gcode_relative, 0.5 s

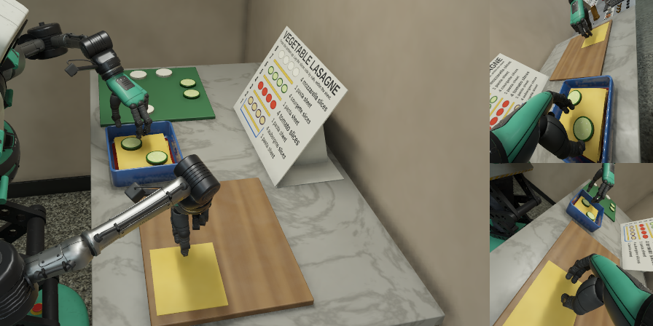R 463 -338 67, -2 -17 -99, 8 98 -17, 27, tips 15 25 125, 24 68 125, 6 68 125, -10 41 66, -21 39 60. L 413 92 85, 1 -1 -100, -65 76 -1, 63, tips 15 -8 124, 24 -86 126, 6 -85 125, -10 -40 66, -22 -39 59. Base. Camera 317 -1045 771, 28 77 -57, 95 -30 6

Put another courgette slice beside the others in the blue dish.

T1 G91 G1 X0.0 Y0.0 Z0.0 A0.0 B0.0 C0.0 S27.0
T2 G91 G1 X52.0 Y67.0 Z18.2 A0.1 B0.0 C1.3 S62.9
